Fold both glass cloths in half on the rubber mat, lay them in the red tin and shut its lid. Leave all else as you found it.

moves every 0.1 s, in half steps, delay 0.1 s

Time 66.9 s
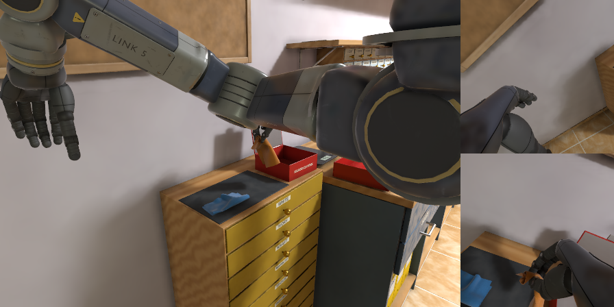C520 R522562456468594486438490578000t515540624i523554625m506555625r490541564l479539558e609570423 L432531354500600500570500428096t515512623i521394624m504394625r487393622l472396602e505517365

R517486517502500499500
R533478537503498497500
R553482558505498496500
R567492569506500498500
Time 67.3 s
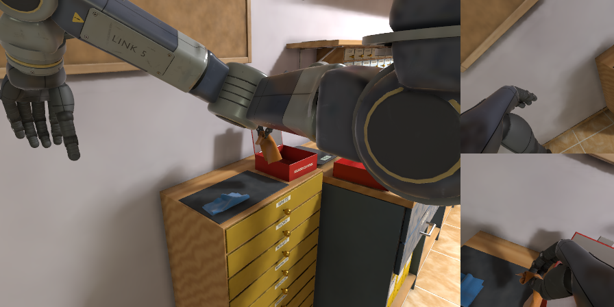C520 R526559461469594487437490577000t515540624i523554625m506555625r490541565l479539558e610568425 L432531354500600500570500428096t515512623i521394624m504394625r487393622l472396602e505517365

R571516568503500500500
R570538564
R568548561500500503500
R564548556500500503500e534514485
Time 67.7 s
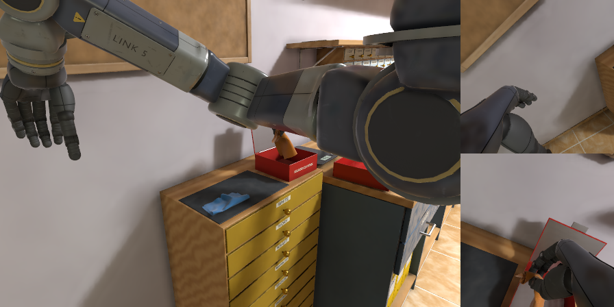C520 R542564477469594489437488577000t515540624i523554625m506555625r490541565l479539558e617569424 L432531354500600500570500428096t515512623i521394624m504394625r487393622l472396602e505517365

R552544545
R542540535502500499500
R533534527503500497500
R524530519505502496500
